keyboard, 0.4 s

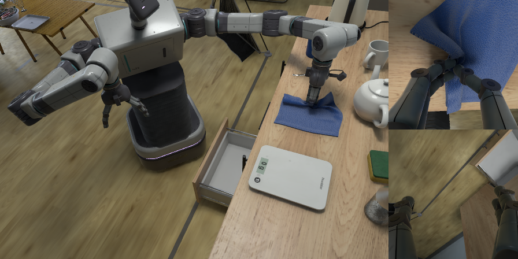R -330 699 692, 0 100 0, 94 0 34, 126, tips 0 -75 146, 12 74 147, -12 74 147. L 344 748 749, -4 100 -8, -39 -9 -92, 0, tips 0 9 146, 12 -4 148, -12 -5 147. Camera 1576, -9 75 66, 99 12 0

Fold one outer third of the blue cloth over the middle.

L> a4 r1 s10 z18 thumb 0 43 17 index 0 -41 13 middle 0 -39 12
